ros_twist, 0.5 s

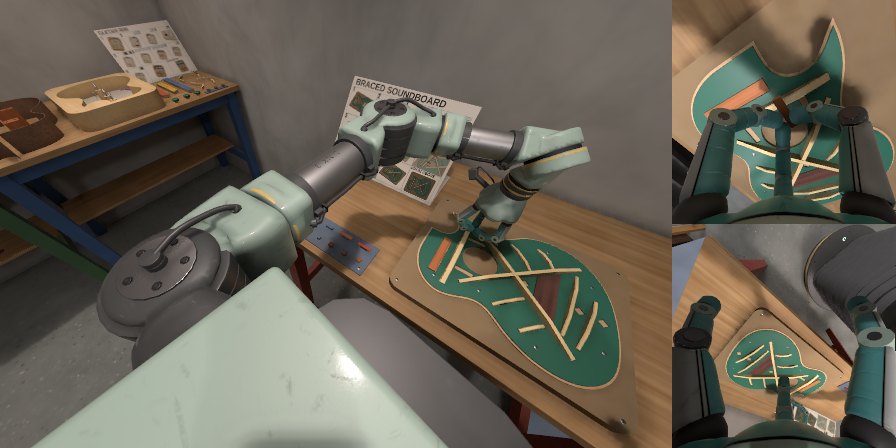R 332 -301 219, 0 0 -100, -35 94 0, 142, tips 0 -82 147, 71 41 147, -71 41 147. L 577 60 80, 3 12 -99, 99 14 5, 7, tips 0 16 133, 7 -6 132, -7 -6 131. Base. Head 45 50. Camera 81 53 529, 45 46 -77, 71 -71 0

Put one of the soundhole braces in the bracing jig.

right_twist: {linear: {x: 0.000, y: 0.001, z: 0.000}, angular: {x: 0.00, y: 0.00, z: 0.00}}
right_gripper: {position: 0.142}
right_thumb: {thumb_x: 0.000, thumb_y: 0.000, thumb_z: 0.000}
right_index: {index_x: 0.000, index_y: 0.000, index_z: 0.000}
right_middle: {middle_x: 0.000, middle_y: 0.000, middle_z: 0.000}
left_twist: {linear: {x: 0.022, y: -0.024, z: -0.073}, angular: {x: 0.01, y: -0.01, z: 0.00}}
left_gripper: {position: 0.000}
left_thumb: {thumb_x: 0.000, thumb_y: 0.000, thumb_z: 0.000}
left_index: {index_x: 0.000, index_y: 0.000, index_z: 0.000}
left_middle: {middle_x: 0.000, middle_y: 0.000, middle_z: 0.000}
cmd_vel: {linear: {x: 0.000, y: 0.000}, angular: {z: 0.000}}
head: {pan: 0.00, tilt: 0.00}
